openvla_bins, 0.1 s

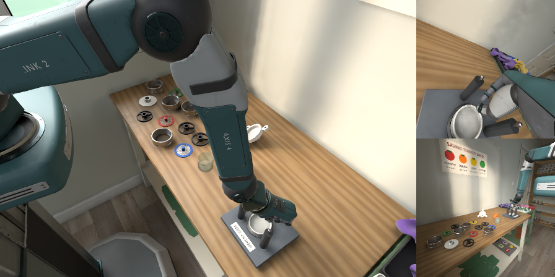R 185 227 681, 1 63 78, 99 11 -10, 0, tips 15 36 123, 16 57 124, 6 44 73. Camera 718, 0 -69 -72

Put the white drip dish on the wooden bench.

128 129 129 128 128 128 12 128 126 128 128 130 128 128 128 128
